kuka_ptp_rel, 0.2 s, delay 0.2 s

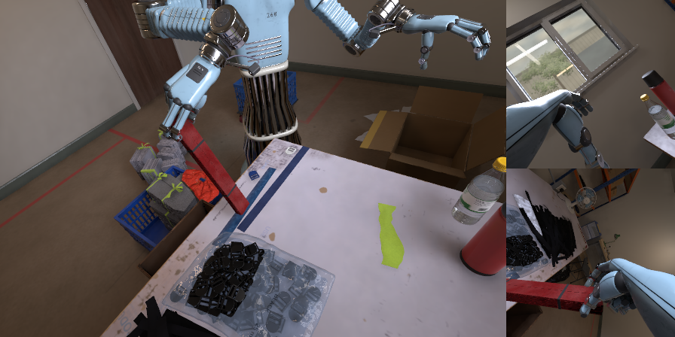R joints 90 54 -76 82 45 -105 67, 630 -314 1070, -32 -37 -87, 76 -65 -1, 42, tips 16 63 127, 26 122 128, 7 121 128, -10 64 58, -22 62 51. L joints 18 40 10 119 0 -74 38, 576 429 1045, 36 21 -91, -79 -46 -42, 108, tips 16 -23 126, 25 -155 127, 6 -155 127, -11 -156 122, -28 -156 103. Torso joints 397. Camera 1179 -195 1404, -72 3 -70, 19 97 -15

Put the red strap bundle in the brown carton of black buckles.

R: PTP_REL {A1 -2.08, A2 5.00, A3 0.81, A4 -0.96, A5 -0.25, A6 3.02, A7 -3.24}
R: GRIP(27.2)
